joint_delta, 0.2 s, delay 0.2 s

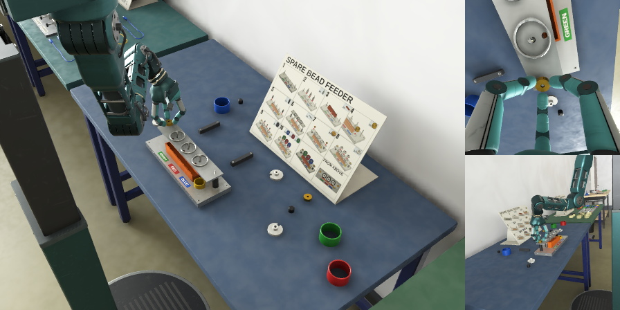R joints -56 13 90 -41 -109 -88, 338 261 98, 0 1 -100, -67 74 0, 24, tips 0 -20 152, 18 10 151, -17 10 151. Torso joints 812. Base. Camera -162 -868 1078, 40 61 -69, 82 -57 -1

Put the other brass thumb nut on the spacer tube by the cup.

R586462619485495372526t500487500i510506501m488506501 B500500500
